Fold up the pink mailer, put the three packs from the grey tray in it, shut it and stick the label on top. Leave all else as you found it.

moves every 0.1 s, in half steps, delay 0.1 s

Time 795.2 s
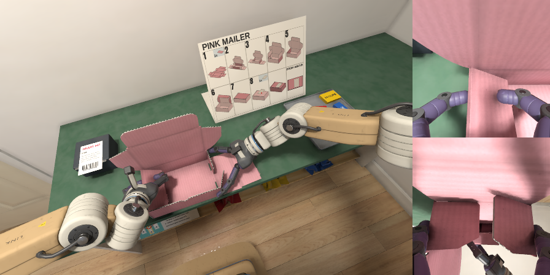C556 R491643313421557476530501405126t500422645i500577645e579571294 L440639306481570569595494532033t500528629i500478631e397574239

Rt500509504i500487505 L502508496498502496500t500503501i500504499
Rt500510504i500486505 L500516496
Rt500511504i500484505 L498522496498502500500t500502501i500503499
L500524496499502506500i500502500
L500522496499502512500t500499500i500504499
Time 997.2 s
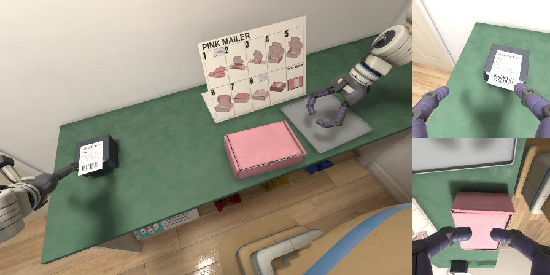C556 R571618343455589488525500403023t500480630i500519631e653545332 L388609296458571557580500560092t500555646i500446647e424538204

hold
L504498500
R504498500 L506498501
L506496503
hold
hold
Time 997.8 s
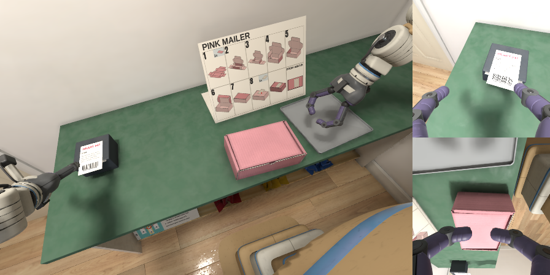C556 R571618343455589488525500403023t500480630i500519631e653545332 L389609297458571557580500560092t500555646i500446647e424538205

hold
Lt500502501i500498500
Lt500507502i500493501
Lt500514501i500486501
Lt500513501i500483500
Lt500512499i500487499
Lt500508499
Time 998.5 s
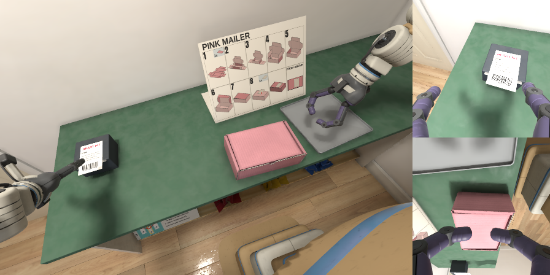C556 R571618343455589488525500403023t500480630i500519631e653545332 L389609297458571557580500560126t500571647i500428647e424538205

Lt500504499
hold
L504498498502500500500t500498500i500503500
L508512497524494480500t500487500i500512500
L514530499554484453500t500488500i500512500
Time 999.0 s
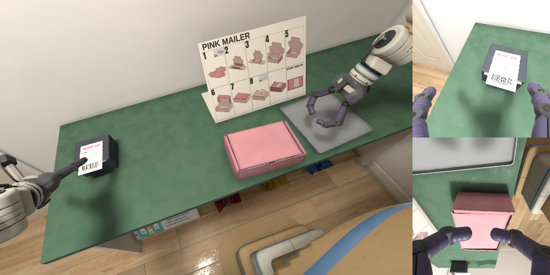C556 R571618343455589488525500403023t500480630i500519631e653545332 L390611297461569561579491561124t500571647i500430647e425538203

L514540497571478442500t500489500i500511500
L514540495573478441500t500493500i500511500
L514540495573480443500t500494500i500512500e491546555
L514540495572480446500t500495500i500511500e496584589
L516536501568482448500t500495500i500511500e516620587
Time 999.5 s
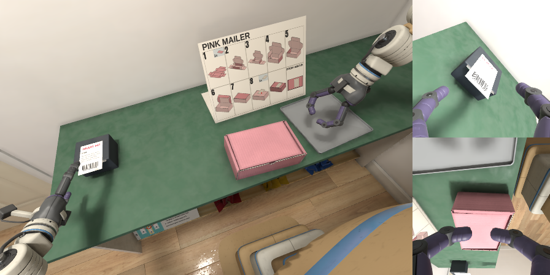C556 R571618343455589488525500403023t500480630i500519631e653545332 L392621298475540588545424547093t500557647i500447647e424544207

L523538506566484448500t500493500i500512500e544652568
L523536510562484450500t500492500i500512500e574664540
L519528514545488464500t500492500i500512500e578634523
L505516514523492484500t500492500i500512500e560584517
L498508520511494493500t500492500i500512500
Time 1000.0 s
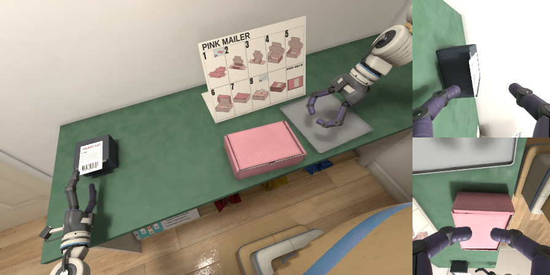C556 R571617343455589489525500403023t500480630i500519631e653545332 L396630301473505596504400506067t500547647i500464647e436579222

L501508530510496495500t500492500i500512500
L498506528508496495500t500489500i500512500
L497508510t500488500i500506500
Re498496502 L498506498t500488500i500506500e519514508
Lt500487500e512504505
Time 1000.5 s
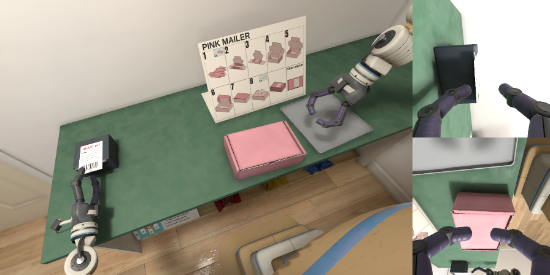C556 R571618343455589488525500403023t500480630i500519631e653545332 L395633306471501596500400501036t500531647i500478647e449593228

Lt500495499i500508498
Lt500498500i500501500
Lt500494498i500507498
Lt500485495i500517493
Lt500498500i500499500
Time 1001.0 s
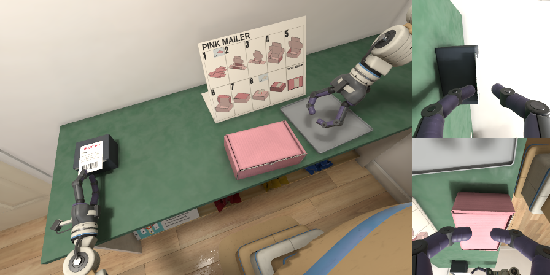C556 R571618343455589488525500403023t500480630i500519631e653544332 L395633306471500596500400500019t500521646i500485646e450593228

L502494498t500502501i500493502
hold
hold
hold
L498502504498498500500
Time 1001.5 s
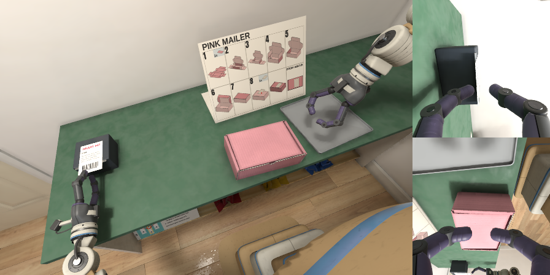C556 R571618343455589488525500403023t500480630i500519631e653544332 L395633306471500596500400500021t500519646i500482646e450593228

L497506510500498500500
L497504516
L498500518
L496498520
L496496520
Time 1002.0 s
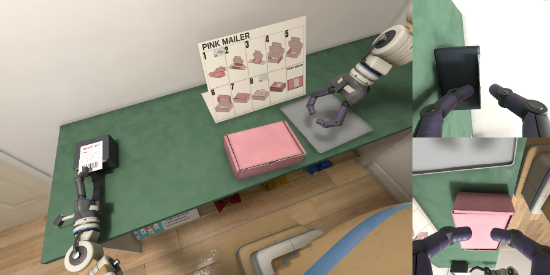C556 R571618343455589488525500403023t500480630i500519631e653544332 L393634310470500595500400500021t500519646i500482646e452594232

L497496512
hold
L502496498
hold
hold
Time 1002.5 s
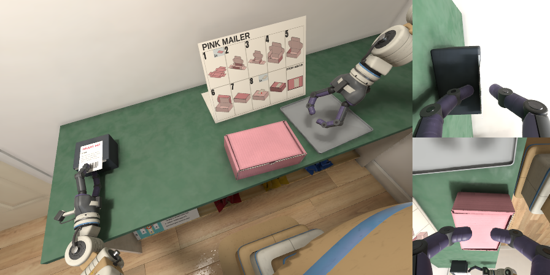C556 R571618343455589488525500403023t500480630i500519631e653544332 L393635313470500595500400500021t500519646i500482646e453594234

L502494498500502500500t500496500i500505500
hold
Li500505500
Lt500496500i500505500
Lt500496500i500505500
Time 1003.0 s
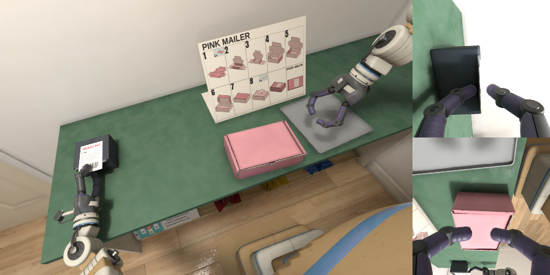C556 R571618343455589488525500403023t500480630i500519631e653544332 L392634313471500596500400500013t500515646i500486647e452594234

Li500505500
Lt500496501i500505500
Lt500496501i500505500
Lt500496500i500505500
Lt500495500
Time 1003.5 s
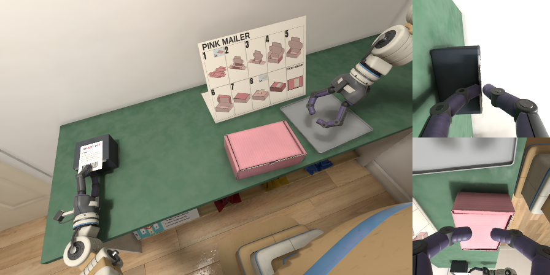C556 R571618343455589488525500403023t500480630i500519631e653544332 L392635313471500596500400500000t500509646i500493647e452594234

Lt500495498i500506497
L504496500t500491495i500513493
Lt500487493i500520489
hold
hold
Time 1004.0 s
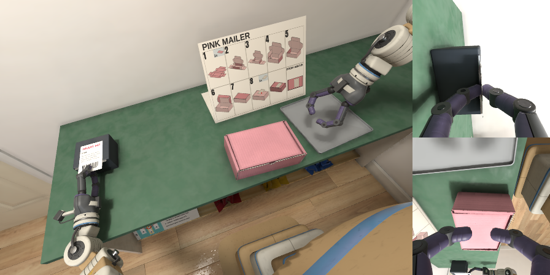C556 R571618343455589488525500403023t500480630i500519631e653544332 L392635313471500596500400500000t500507646i500495646e452594234

L504476496e475486472
L505460490e445462443
L507456483e435444439
L508454481e442440451
L508444481
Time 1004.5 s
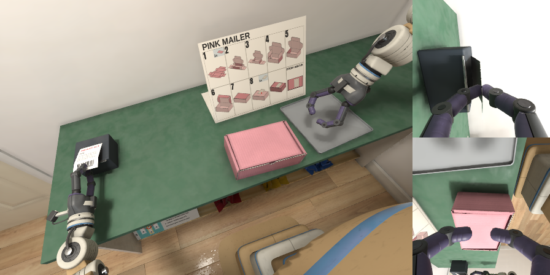C556 R571618343455589488525500403023t500480630i500519631e653544332 L393628311470500595500400500000t500507646i500495646e443586225

L508436479
L508430479
L511434483
L507456489
hold
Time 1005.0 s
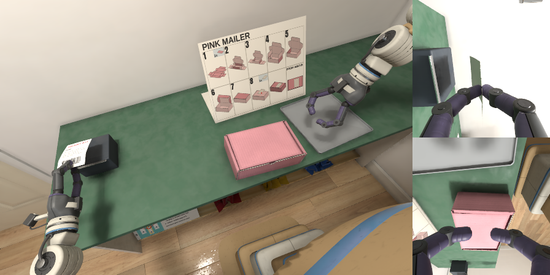C556 R571618343455589488525500403023t500480630i500519631e653544332 L394612306470501595500400501000t500507646i500495646e430567213

hold
hold
L560490503498516500500
L617486506496532500500
R504498498 L639484506494538501500
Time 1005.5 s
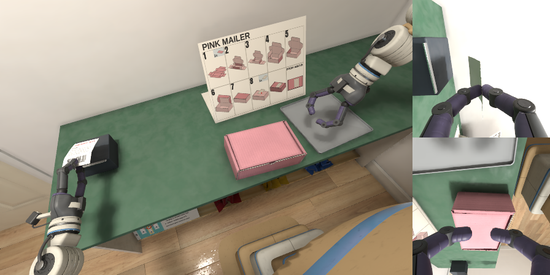C556 R571618343455589488525500403023t500480630i500519631e653544332 L403611306478502597500400502000t500507646i500495646e429565212

L641484508494540501500
L635484508494540501500
L637484508494540501500
L635486508494540501500
L639486508494542503500
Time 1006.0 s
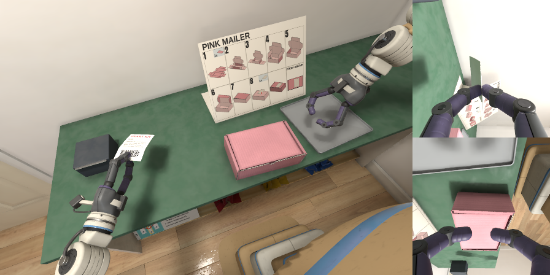C556 R571618343455589488525500403023t500480630i500519631e653544332 L440608308512508599502400508000t500507646i500495646e427557208

L639486508494542503500
L637486510494542501500
L636490516494544501500e497508534
L630494523494548503500
L623496533492556505500
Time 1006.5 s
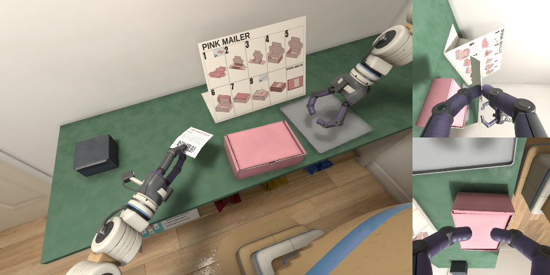C556 R571618343455589488525500403023t500480630i500519631e653544332 L478606312548513587507401511000t500507646i500495646e426557212

L612498542493560507500
L607502549495562508500
R496498496 L607504555495562508500
R467506487 L607508557493562509500
R436516477 L599514554491556511500
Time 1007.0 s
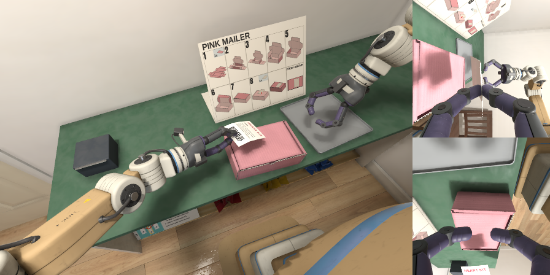C556 R570618343455589489525500403023t500480630i500519631e652544332 L509607324586520548518402509000t500507646i500495646e430564238

R417518473 L578530539490540519500
R417516473502502500500 L550546520490518527500
R425520470 L527548506492506529500
R435528473 L512544501494502527500
R452534482 L504540500496500522500
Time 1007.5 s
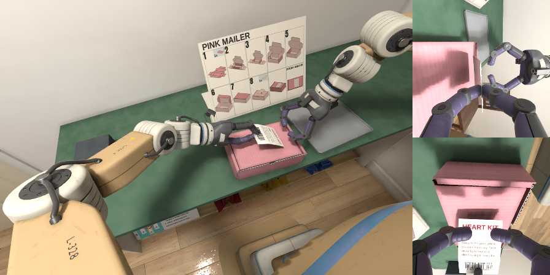C556 R549624336455589489525500403023t500480630i500519631e634549335 L525619331589540522539408510000t500507646i500495646e444563265

R465534487 L504534500496498518500
R483520493 L504518498497498510500
R496504496 L502504498
R502498496 L502498498500500502500
hold
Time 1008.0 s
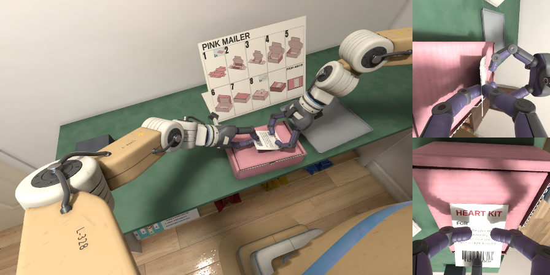C556 R542631334455589489524500403023t500480630i500519631e626554334 L525625331584550522548413513000t500507646i500495646e446562268

R502500500
R502512498
R502526496
R502526498
R502518500
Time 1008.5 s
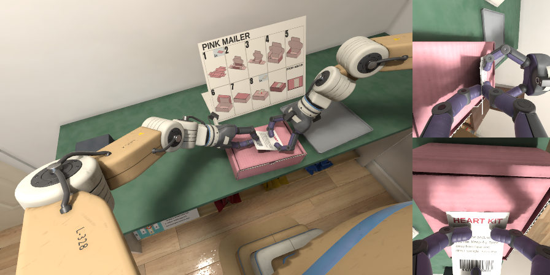C556 R542635334455589489524500403023t500480630i500519631e625556333 L525625331584550522548413513000t500507646i500495646e446562268

R502508498
hold
R504506498t500499502
hold
Lt500491496i500514494
Rt500499503i500500501 Lt500497499i500505498
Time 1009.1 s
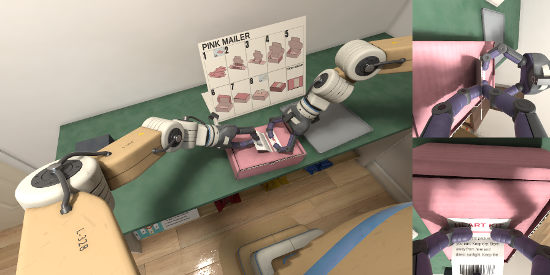C556 R542636334455589490524501403022t500481629i500519630e625557333 L525625331584550522548413513000t500507646i500495646e446562268

Lt500501500i500499500
Lt500503500i500497500
Rt500498503 Lt500505500i500495500
hold
Lt500502500i500496500
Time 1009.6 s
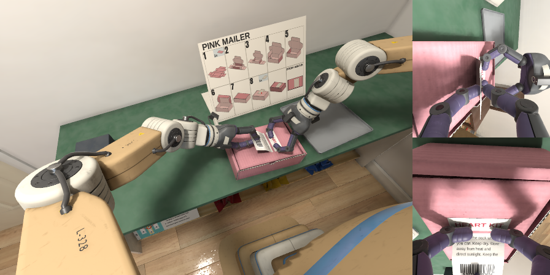C556 R542636334455589490524501403022t500481629i500520630e625557333 L525625331584550522548413513002t500511646i500492646e446562268

Li500497500
Rt500497503i500499501
hold
Rt500497504 L500498498
L492496495
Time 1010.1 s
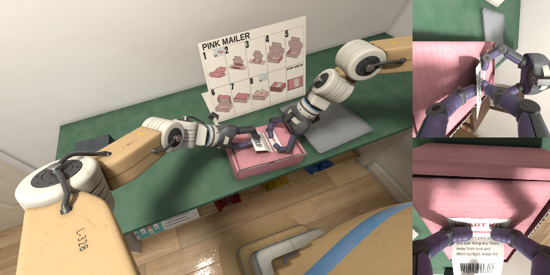C556 R542635334455589490524501403022t500481629i500519631e625557333 L525625331584550522548413513007t500512646i500489646e446562268

Rt500497504 L481492492
L475490490
L471488488500500502500
Rt500496504 L467484489499500508500t500501500
L463480491497500512500i500499500
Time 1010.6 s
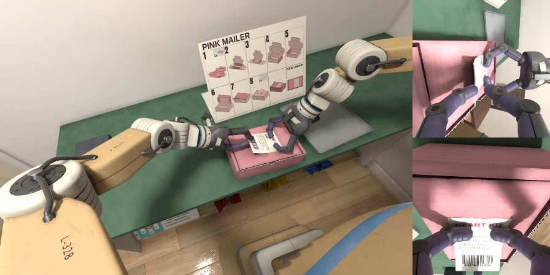C556 R542635334455589490524501403021t500481630i500519631e625557333 L519624329583551522550414513008t500512646i500488646e443560266

L477486494497500508500
Rt500495504
L500498498
Ri500501500
hold
hold
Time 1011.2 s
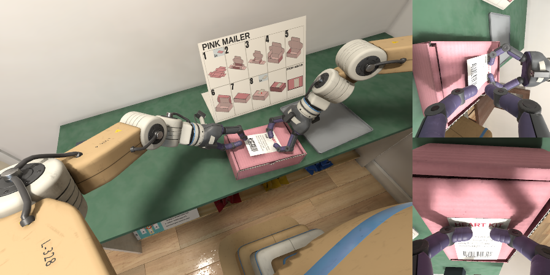C556 R542635334455589490524501403021t500481630i500519631e625557333 L514622328580556521554417514009t500513646i500487646e440556264

Rt500495504
L502500498
hold
Rt500494504
hold
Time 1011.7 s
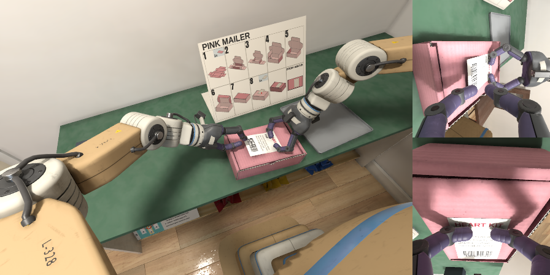C556 R542635334455589490524501403022t500481630i500519631e625557333 L514622328580556521554417514009t500513646i500487646e440556264

hold
L537496507491502535500t500495500i500505500e531456556
L568494516482502566500
L580498521480502574500t500495500
L578510519484502566500t500495500i500505500
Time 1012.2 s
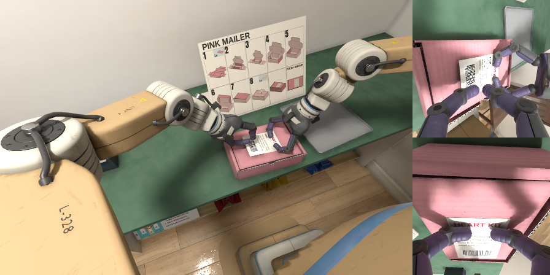C556 R542635334455589490524501403023t500480630i500519631e625557333 L523623330560578515576438520002t500509646i500491647e447548275

Rt500495505 L570524516492500543500i500505500
L555536511t500494497i500510496
L532536503t500483491i500525486
L510530495t500474484i500536474
L485516491500500500500t500473483i500538472
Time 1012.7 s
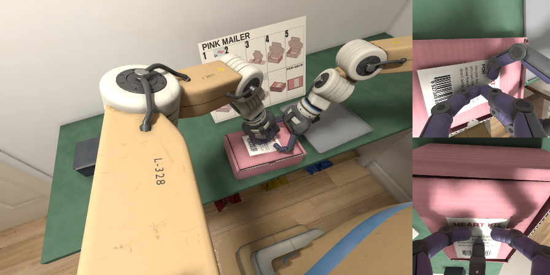C556 R542635334454588490524501403023t500480630i500519631e625557333 L536631334539592509589460522000t500505645i500494646e474544291

Rt500496504 L467504487
L456504484i500536474
L457504486
R510508499 L463502487
R518508500 L471500488
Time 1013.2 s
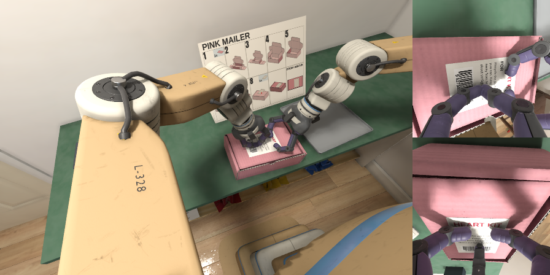C556 R542635334454588490524501403024t500479631i500519631e625557333 L528632331539591510589460522000t500505645i500495645e467545288

R522506502t500497504 L477500490
R522506502t500497503 L479500490
R518506500 L485500493
hold
Rt500498502
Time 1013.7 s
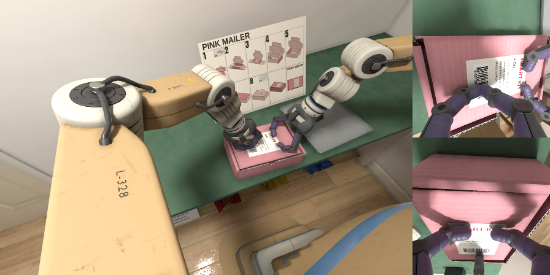C556 R545635335454588490525501403024t500479631i500519631e628557333 L523632330539591510589459522000t500505645i500495645e462544286

hold
R506502497t500491502i500506500 L498496496i500536474
R512478499t500481504i500518508 L494472495t500487491i500522486
R522450502t500475508i500518510 L485444491t500515500i500490499
R546436500t500483508i500515510 L460436477502496498500t500533501i500467501
R574440496t500496506i500508505e571456504 L434440462502492496500i500464502
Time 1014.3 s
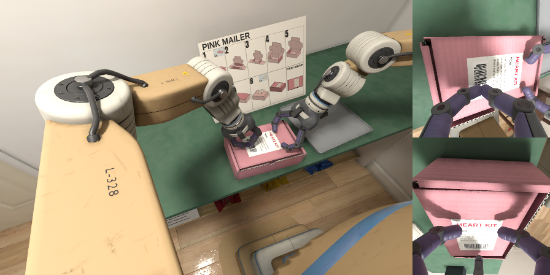C556 R547630336455589490524501403054t500463636i500533637e631554334 L521627329539592510589460522000t500507645i500495645e460541285

R590442496t500503503e588462494 L420444453501490494500t500524501
R596446498t500503502e589464486 L413446449501488492500
R600444495t500502500e590464478 L409446448501488492500
R602444495 L407446446501490494500
R602444499 L409448448499490494500
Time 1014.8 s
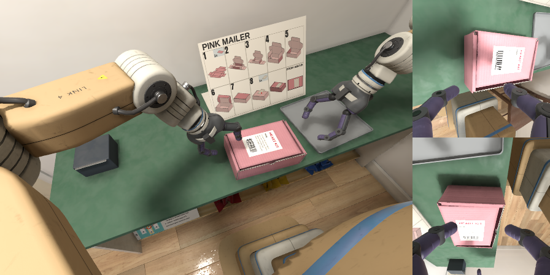C556 R574613335455589490524501403065t500459642i500541642e661542329 L497610317543589517583454531064t500541646i500460647e433532259

R591448502t500499500 L418452453499490492500
R554468499 L449470470
R518488498 L483490489
hold
R502498502
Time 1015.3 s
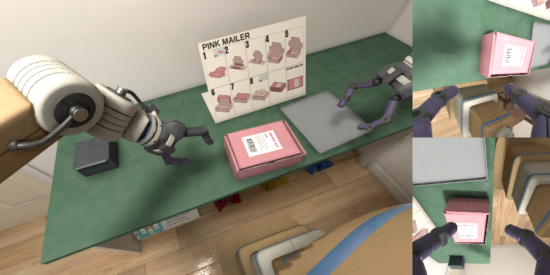C556 R589605335455589490524501403065t500459642i500541642e671538323 L483602309545587520579450535065t500541646i500460647e427530247

hold
hold
hold
L500498498
R500498498
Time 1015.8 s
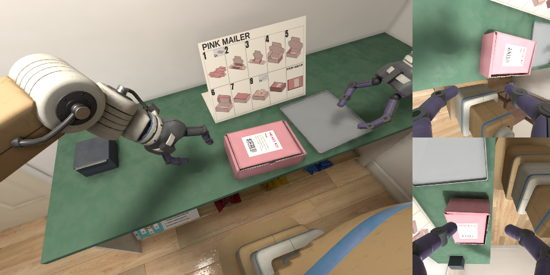C556 R589605335455589489524501403066t500459642i500541642e671538323 L483602309545587520580451535065t500541646i500460647e427530247

hold
hold
hold
hold
hold
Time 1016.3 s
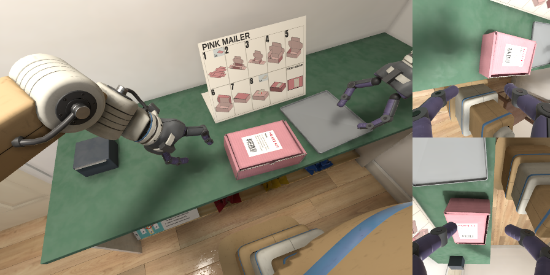C556 R589605335455589489524501403066t500459642i500541642e671538323 L483602309545587519580451535065t500541646i500460647e427530247

hold
hold
hold
hold
hold
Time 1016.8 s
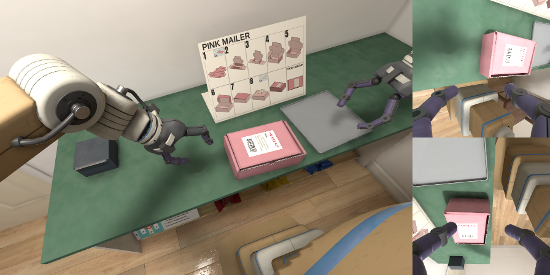C556 R589605335455589489524501403066t500459642i500541642e671538323 L483602309545587519580451535065t500541646i500460647e427530247

done
